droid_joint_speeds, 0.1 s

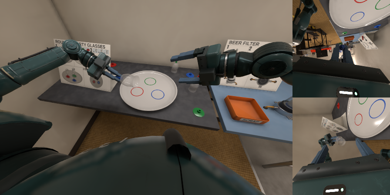R joints 90 56 -82 125 93 -33 80, 429 -27 300, 32 83 -45, 3 -49 -87, 88. L joints 61 71 -59 100 133 -70 86, 442 232 210, 3 -83 -56, 92 -19 34, 13. Torso joints 379. Base. Camera 105 18 503, 64 15 -76, 23 -97 0

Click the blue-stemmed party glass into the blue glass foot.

[0.04, -0.02, 0.00, -0.01, -0.01, -0.11, 0.01, 0.20, -0.15, -0.16, -0.01, 0.19, 0.19, 0.45, 0.43, 1.00, 0.000, 0.000, 0.000, 0.00]
